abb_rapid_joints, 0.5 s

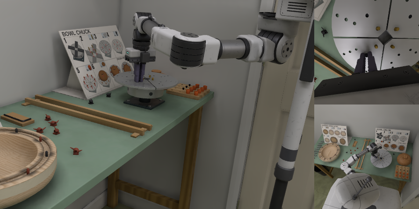R joints -63 88 84 109 -90 -94 166, 714 63 118, 3 -3 -100, -53 -85 1, 9. Torso joints 669. Base. Camera 92 1239 468, 39 -86 -32, -90 -44 8
MoveAbsJ [-62.7,88.5,84.1,109.3,-90.5,-94.0,165.7], vmax, fine, tool0;
g_MoveTo 8.8;
Set_torso [668.6];
Set_base [0.0,0.0,0.0];

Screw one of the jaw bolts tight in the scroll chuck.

MoveAbsJ [-62.6,88.5,84.0,109.2,-90.6,-94.2,165.8], vmax, fine, tool0;
g_MoveTo 23.8;
